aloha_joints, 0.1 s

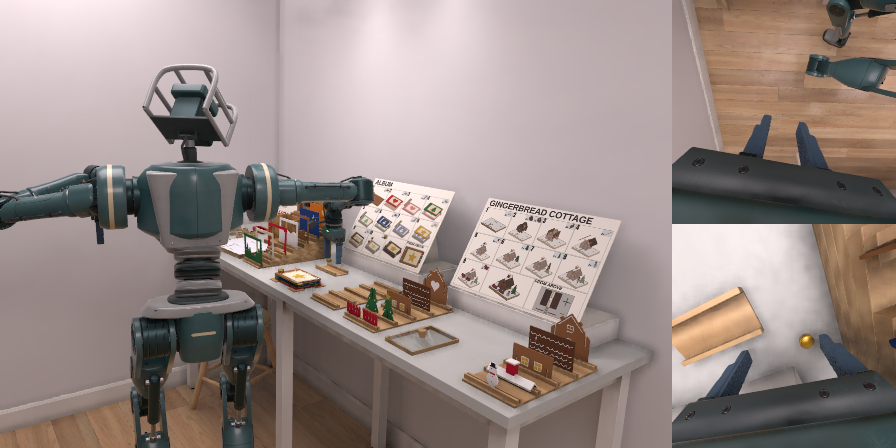R joints 86 96 -103 96 -91 73 -94, 325 -559 26, 0 0 -100, 100 6 0, 94. L joints 60 69 -49 137 -87 106 -22, 304 260 152, -1 -1 -100, -100 -6 1, 36. Torso joints 351. Base. Camera -1595 184 574, 91 -36 -20, -36 -93 3
[1.043, 1.201, -0.847, 2.392, -1.519, 1.856, -0.382, 0.33, 1.507, 1.672, -1.806, 1.669, -1.594, 1.269, -1.635, 0.86, 0.351, 0.000, 0.000, 0.000]

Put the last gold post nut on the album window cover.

[1.043, 1.201, -0.847, 2.392, -1.519, 1.856, -0.382, 0.33, 1.497, 1.668, -1.814, 1.662, -1.593, 1.251, -1.639, 0.85, 0.351, 0.000, 0.000, 0.000]
